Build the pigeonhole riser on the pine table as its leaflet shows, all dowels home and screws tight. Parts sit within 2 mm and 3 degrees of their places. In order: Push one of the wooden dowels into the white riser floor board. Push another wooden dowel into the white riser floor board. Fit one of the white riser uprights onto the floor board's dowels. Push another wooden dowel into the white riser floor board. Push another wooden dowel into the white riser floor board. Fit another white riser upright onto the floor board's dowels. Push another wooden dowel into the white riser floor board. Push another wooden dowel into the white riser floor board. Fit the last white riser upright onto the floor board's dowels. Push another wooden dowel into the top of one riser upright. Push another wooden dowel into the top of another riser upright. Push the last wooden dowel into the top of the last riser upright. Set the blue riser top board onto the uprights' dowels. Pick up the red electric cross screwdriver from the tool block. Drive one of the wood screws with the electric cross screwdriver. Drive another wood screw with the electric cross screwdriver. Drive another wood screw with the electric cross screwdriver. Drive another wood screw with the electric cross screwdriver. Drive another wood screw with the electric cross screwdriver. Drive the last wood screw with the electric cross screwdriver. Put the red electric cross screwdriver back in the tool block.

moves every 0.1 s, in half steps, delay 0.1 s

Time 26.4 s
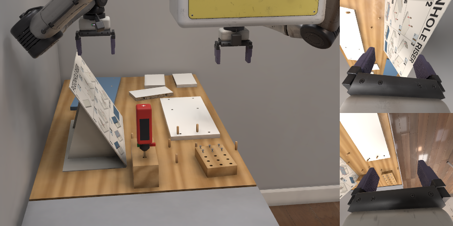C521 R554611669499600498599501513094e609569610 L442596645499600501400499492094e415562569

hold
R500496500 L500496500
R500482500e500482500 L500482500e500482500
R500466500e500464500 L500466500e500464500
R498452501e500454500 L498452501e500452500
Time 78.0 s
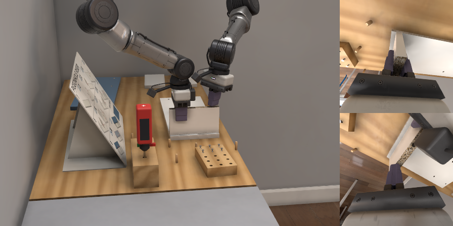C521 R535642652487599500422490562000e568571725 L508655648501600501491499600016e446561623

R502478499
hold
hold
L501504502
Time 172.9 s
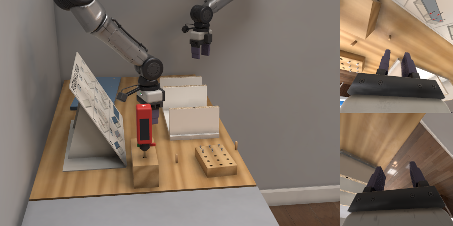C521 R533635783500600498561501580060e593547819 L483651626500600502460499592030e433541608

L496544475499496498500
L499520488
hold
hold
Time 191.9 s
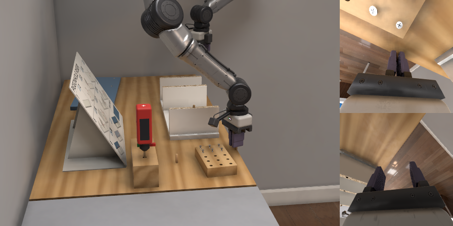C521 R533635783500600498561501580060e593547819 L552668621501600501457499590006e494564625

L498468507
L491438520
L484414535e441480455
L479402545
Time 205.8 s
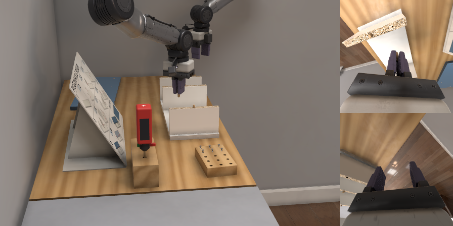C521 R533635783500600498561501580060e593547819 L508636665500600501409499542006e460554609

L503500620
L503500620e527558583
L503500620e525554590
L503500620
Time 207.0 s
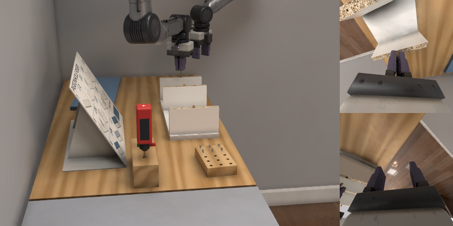C521 R533635783500600498561501580060e593547819 L511636737500600501409500542006e477579664

hold
hold
hold
hold
L501510494
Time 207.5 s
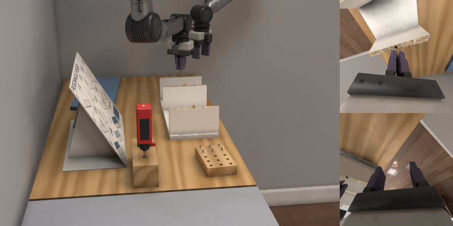C521 R533635783500600498561501580060e593547819 L511637740500600501409499542006e478579667

L499518488
L499520488
L501516494
L502516499
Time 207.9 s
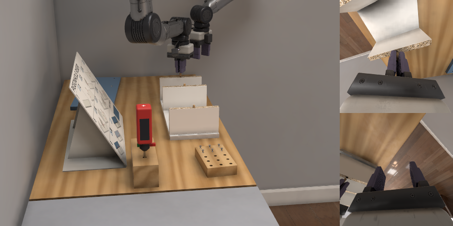C521 R533635782500600498561501580060e593547819 L511640739500600501409499542006e478579666

L500516500
L500512500
hold
L500504497
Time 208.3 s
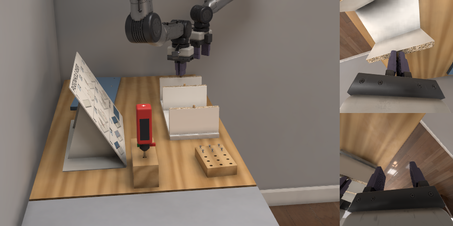C521 R533635783500600498561501580060e593547819 L511642739500600501409499542006e478579666

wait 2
L500504497
L499506496
L499510496
L499512496498500501515
L498512494498500501510
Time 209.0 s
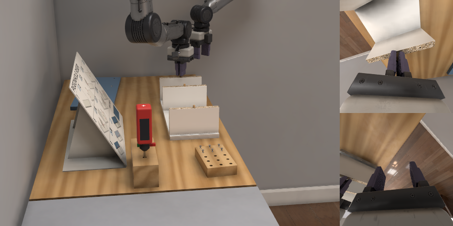C521 R533635783500600498561501580060e593547819 L511642739500600502409499542006e478579666

hold
hold
L499508496
hold
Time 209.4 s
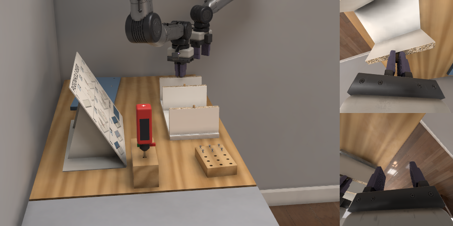C521 R533635783500600498561501580060e593547819 L511644738499600501409499542013e478579666

hold
L500492500
L500486500
L501474502
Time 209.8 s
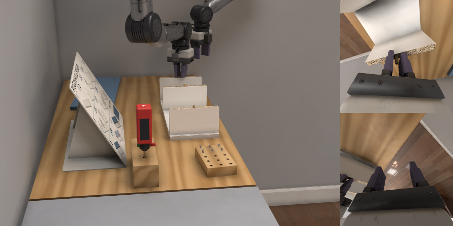C521 R533635783500600498561501580060e593547819 L511643738499600501409499542016e478579666

L501466502
L500474500
hold
hold
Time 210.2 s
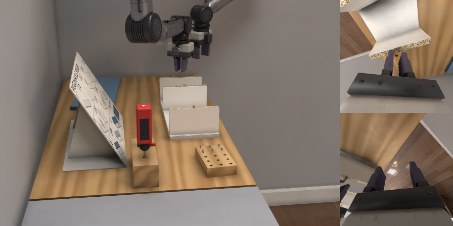C521 R533635783500600498561501580060e593547819 L511638739499600501409499542016e478579665

L500500500500500500484
hold
hold
hold
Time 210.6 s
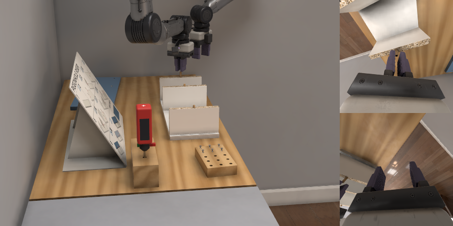C521 R533635783500600498561501580060e593547819 L511638738499600501409499542005e478579665

hold
hold
L500502500
L500506500
L500512500
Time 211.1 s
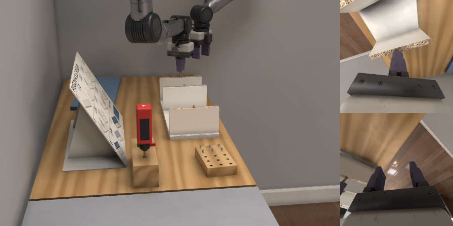C521 R533635783500600498561501580060e593547819 L511638738499600501409499542000e478579665

L500518500
L499520498
L498528497
L498532494
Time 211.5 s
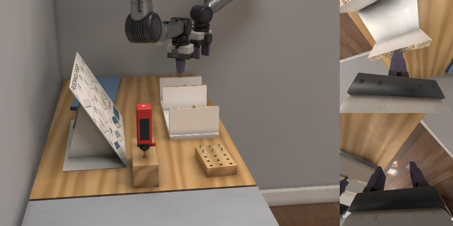C521 R533635782500600498561501580060e593547819 L511640738499600501409499542000e478579665

L495536494
L494540492
L495538491
L495538491
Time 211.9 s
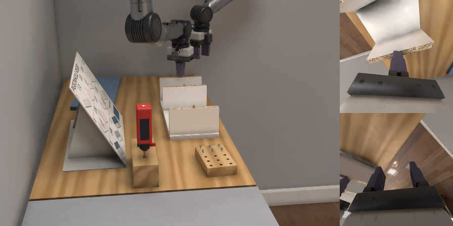C521 R533635783500600498561501580060e593547819 L511642738500600502409499542000e478579665

hold
L495532491
L496520495e492502506
L499510498
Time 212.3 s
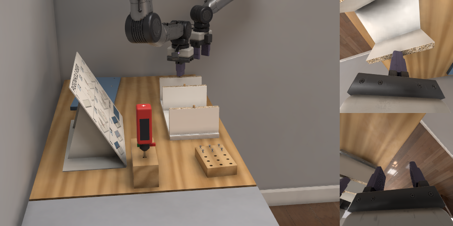C521 R533635783500600498561501580060e593547819 L511643738500600502409499542000e478579665

L499508498
hold
hold
L500498500
L500484503
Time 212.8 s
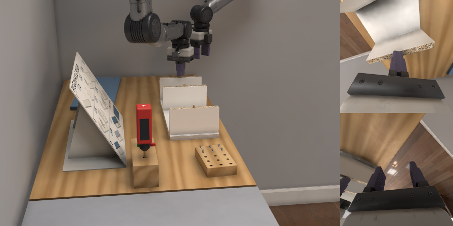C521 R533635783500600498561501580060e593547819 L511642738500600501409499542000e477580666

L500452503
L500424503
L500416500
L502422499
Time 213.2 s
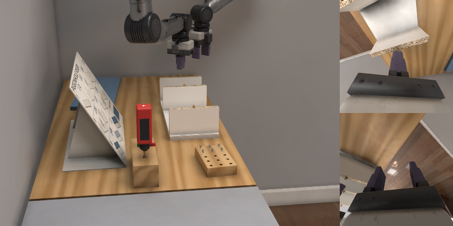C521 R533635783500600498561501580060e593547819 L511636739499600501409499542000e477579665

L502442499
L502464499
L500484500
hold
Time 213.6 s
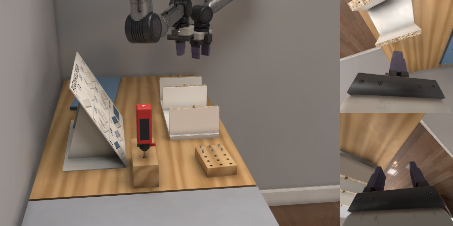C521 R533635783500600498561501580060e593547819 L511621739499600501409499542000e478579664

hold
R500502500
R500510500e500510500 L500510500e496510501
R500526500e500526500 L500526500e496526501
R500542500e499542498 L499544498e497540500
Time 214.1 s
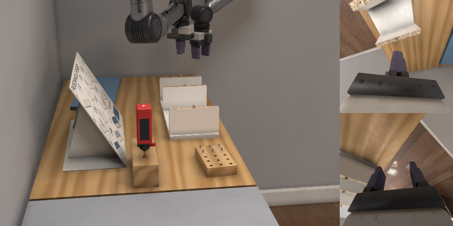C521 R533636783500600498561501580060e593547819 L511621739499600501409499542000e478580665

R500552500e499548498 L502552499e499544498
R500554500e498548497 L500552500e500544500
R500546500e499544498 L500546500e500542500
R500532500e502538503 L500532500e500542500
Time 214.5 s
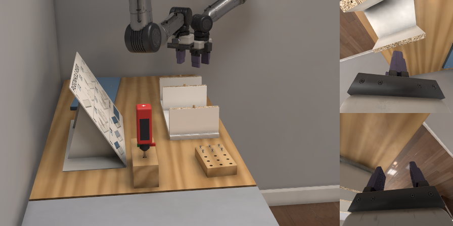C521 R533646783500600498561501580060e592557819 L511631738499600501409499542000e477589665

Re504522505 L500516500e500528500
Le500510500
hold
hold
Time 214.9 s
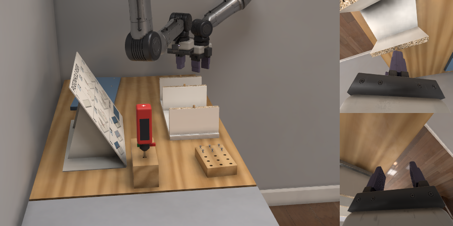C521 R533650783500600498561501580060e593562819 L511635739499600501409499542000e477594665

hold
L487504506500506500540
R500502500 L466508512500510500540
L435516521500518500540
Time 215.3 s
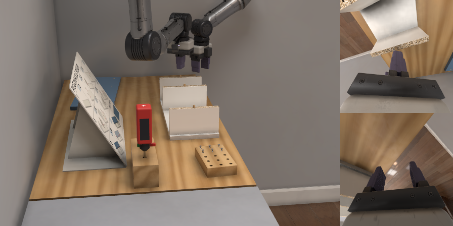C521 R533650783500600498561501580060e593562819 L511635739499600501409499542000e477594665

L410524528500524500540
L392528534500530500540
L386526537500532500540
L385528538500532500540
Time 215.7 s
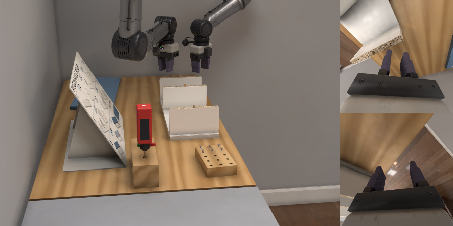C521 R533650783500600498560501580060e593562819 L493640744500600501418499557029e463594669

L384528541500532500540
L384528541500532500540
L384528541500532500538
L386528537500532500500
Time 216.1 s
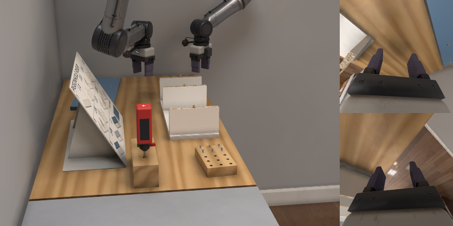C521 R533650783500600498561501580060e593562819 L469646753500600501434499575065e446591676

L389528534502532499500
L391530533502532499500
L391530533501530502500
L392526534501530502500
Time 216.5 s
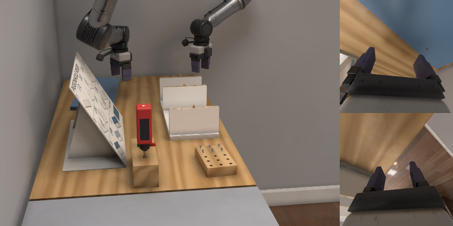C521 R533650783500600498561501580060e593562819 L445652760501600501453500588094e433585683

L401524533500528500500
L423518525500522500500
L452512517501514502500
L478506507
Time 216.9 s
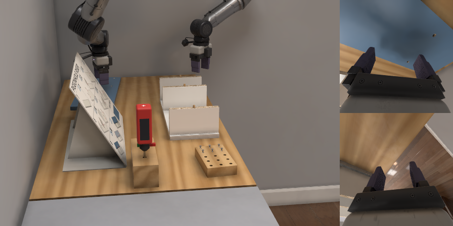C521 R533650783500600498561501580060e593562819 L424657767501600501471499596094e426580693

L491502502500502500500
hold
hold
hold
